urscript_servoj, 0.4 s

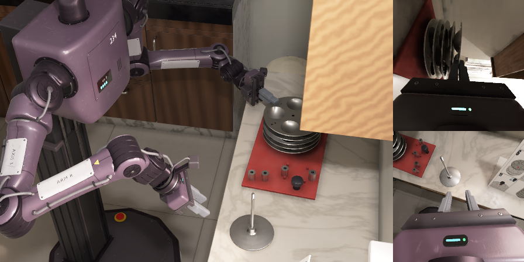R joints 40 66 -30 123 -73 -15 -84, 500 -213 215, 49 33 -81, 56 -83 0, 34. L joints -15 14 36 91 -60 19 -82, 496 350 98, 89 -46 0, 1 0 100, 2. Torso joints 780. Base. Camera 931 -1078 1387, -33 65 -69, 91 41 -4
servoj([0.6947, 1.1605, -0.5267, 2.1385, -1.2781, -0.2621, -1.4708]) # right
rq_move(176) # right
servoj([-0.2550, 0.2504, 0.6212, 1.5859, -1.0435, 0.3289, -1.4390]) # left
rq_move(249) # left
set_torso([0.780])
set_base([0.000, 0.000, 0.0000])

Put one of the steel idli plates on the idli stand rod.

servoj([0.6946, 1.1613, -0.5262, 2.1387, -1.2781, -0.2612, -1.4708]) # right
servoj([-0.2661, 0.2065, 0.6098, 1.8270, -1.0499, 0.1806, -1.2966]) # left
rq_move(254) # left
set_base([0.000, 0.000, 0.0002])
